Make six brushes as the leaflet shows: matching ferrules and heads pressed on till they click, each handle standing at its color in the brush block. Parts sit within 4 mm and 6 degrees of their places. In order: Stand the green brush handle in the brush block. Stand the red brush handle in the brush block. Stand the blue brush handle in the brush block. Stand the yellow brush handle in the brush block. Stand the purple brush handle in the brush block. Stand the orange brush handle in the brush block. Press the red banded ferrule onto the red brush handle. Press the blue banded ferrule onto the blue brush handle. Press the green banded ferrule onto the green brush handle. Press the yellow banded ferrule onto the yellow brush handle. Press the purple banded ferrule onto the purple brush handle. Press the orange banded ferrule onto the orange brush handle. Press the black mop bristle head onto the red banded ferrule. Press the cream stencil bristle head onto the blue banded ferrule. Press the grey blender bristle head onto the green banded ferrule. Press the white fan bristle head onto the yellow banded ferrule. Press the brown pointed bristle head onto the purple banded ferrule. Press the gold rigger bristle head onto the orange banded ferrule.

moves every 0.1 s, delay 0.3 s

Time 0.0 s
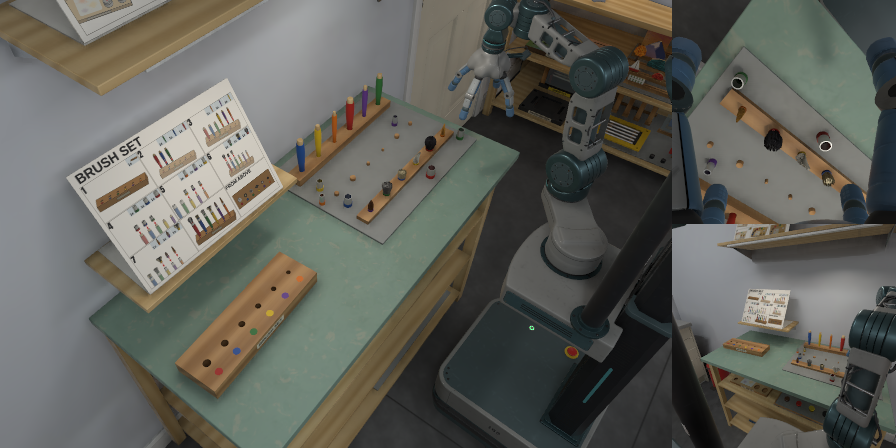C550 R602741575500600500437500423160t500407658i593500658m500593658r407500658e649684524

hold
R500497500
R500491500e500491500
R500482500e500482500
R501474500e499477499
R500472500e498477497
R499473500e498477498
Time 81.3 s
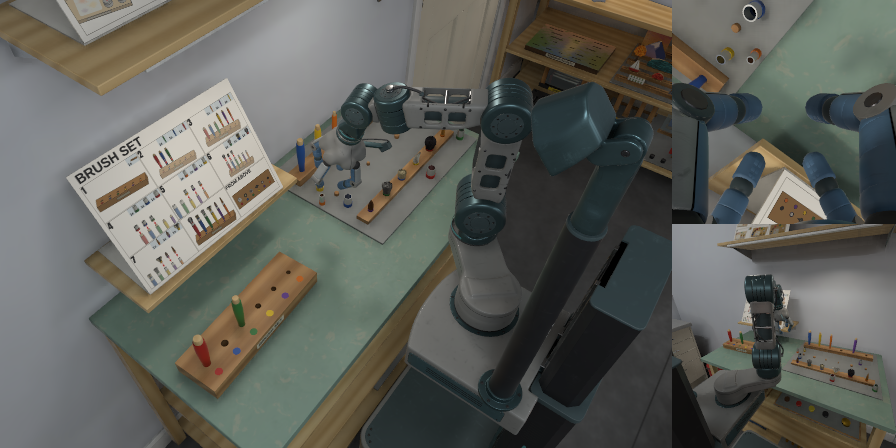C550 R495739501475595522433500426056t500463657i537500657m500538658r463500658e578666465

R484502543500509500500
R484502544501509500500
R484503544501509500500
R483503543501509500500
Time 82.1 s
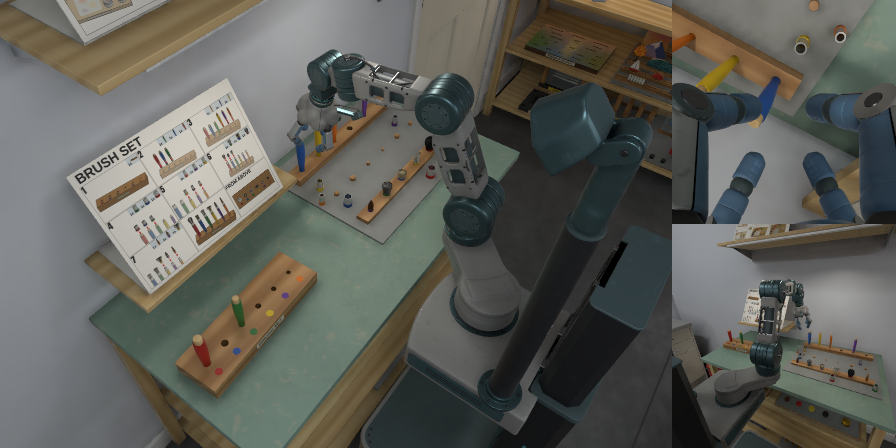C550 R482741538483595525416500446056t500463657i537500657m500538658r463500658e551674480

R490514516
R494510510
R496506507501500500500
hold
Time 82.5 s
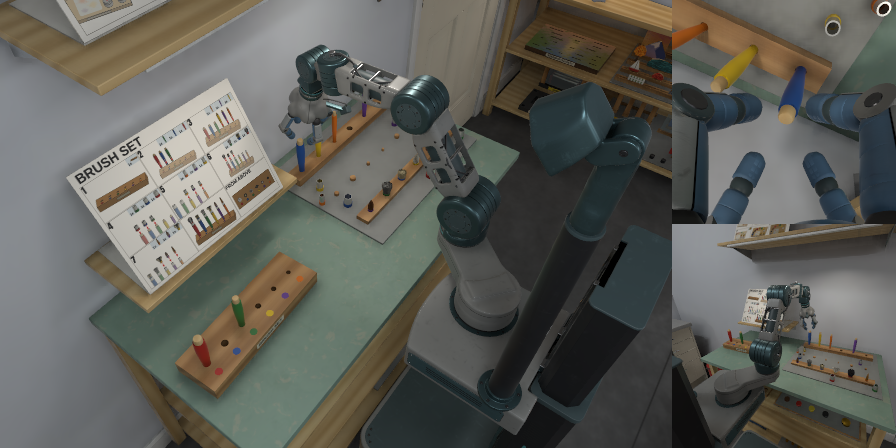C550 R477747549484595526414500449056t500463657i537500657m500538658r463500658e542679487

hold
hold
hold
hold
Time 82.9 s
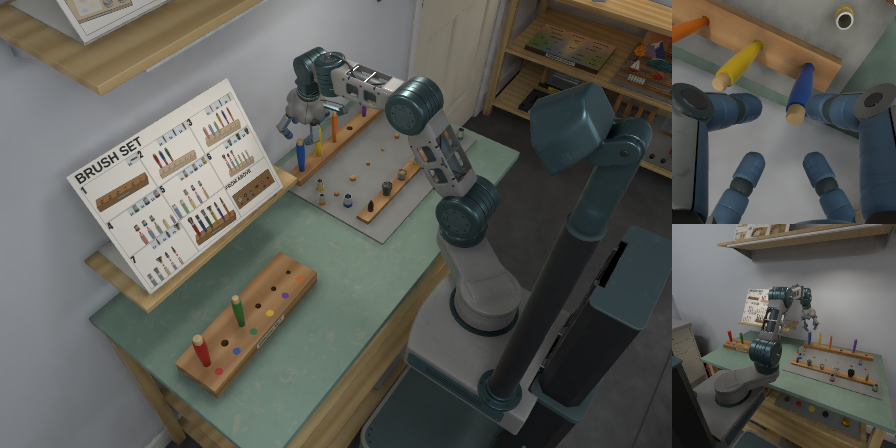C550 R476749550484595526414500449056t500463657i537500657m500538658r463500658e541681488

R500502500
R500504500
R500507500
R500510500
R501515500
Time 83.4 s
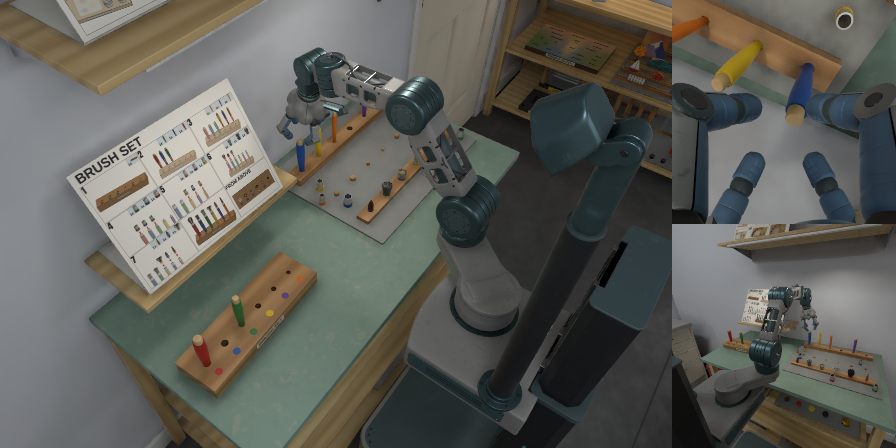C550 R476750550484595527414500449056t500463657i537500657m500538658r463500658e541681488

R501518501
R500519501
R500518501
R500514500
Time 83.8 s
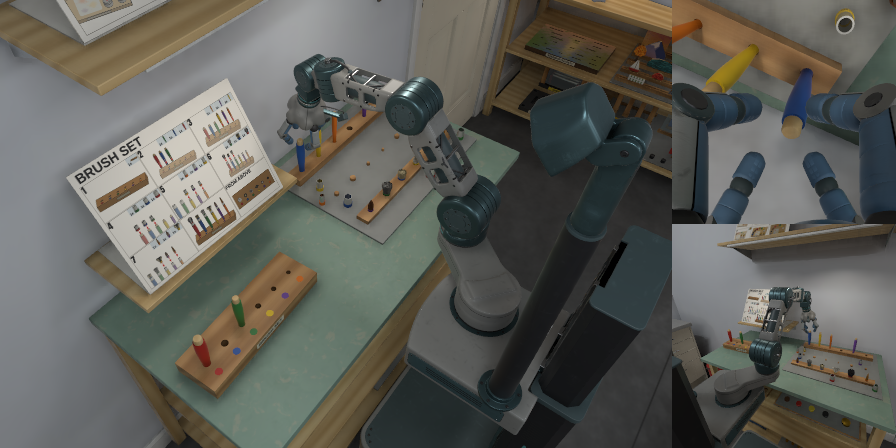C550 R476756550485595526414500449056t500463657i537500657m500538658r463500658e541682488

R500511500
R499507500
R500504499
hold
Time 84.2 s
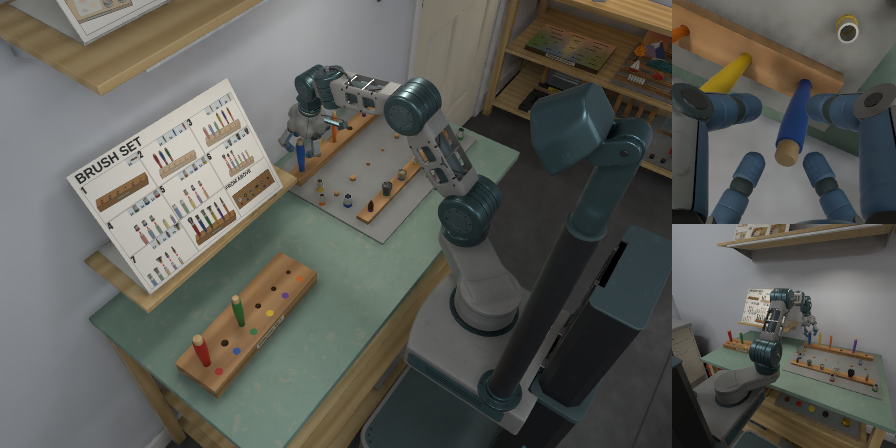C550 R476762551484595527414500449056t500463657i537500657m500538658r463500658e540683490

R500500500
hold
hold
Rt500508501m500495501
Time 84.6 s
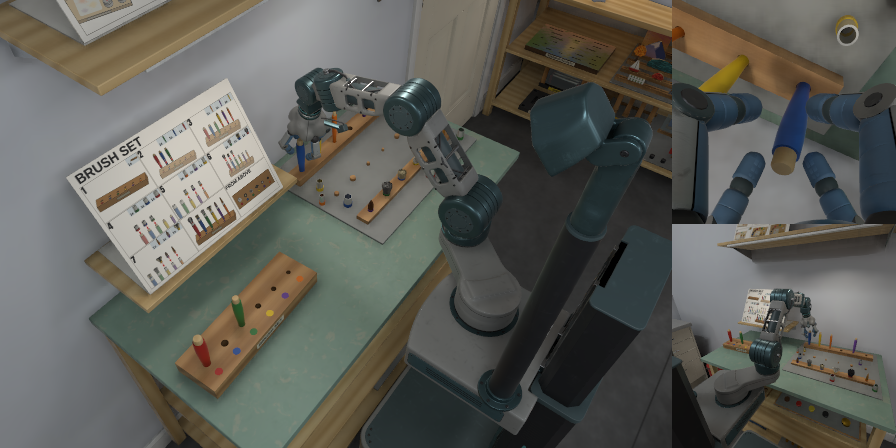C550 R476763551484595527414500449056t500463657i537500657m500538658r463500658e540683490

Rt500506502m500496501
Rt500506502m500493499
Rt500507501m500491498
Rt500509500m500491498
Rt500511499m500492499
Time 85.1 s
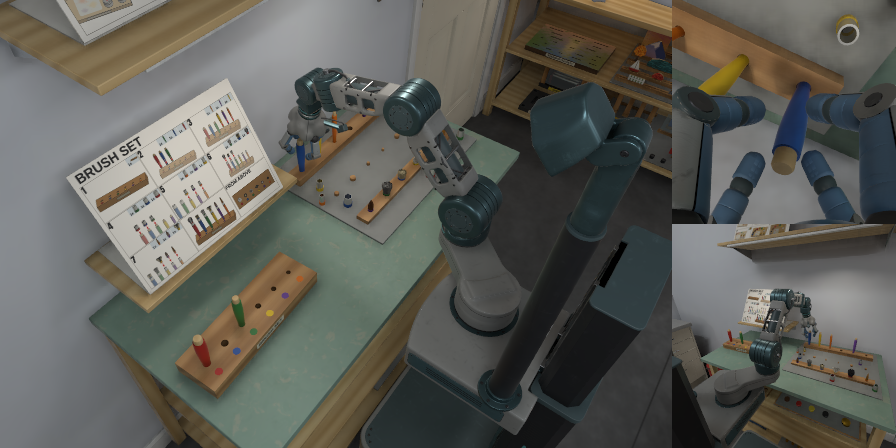C550 R476763551484595527414500449047t500468659i537500657m500534658r463500658e540683490

Rt500512497m500493498
Rt500513496m500492498
Rt500513496m500492498
Rt500512496
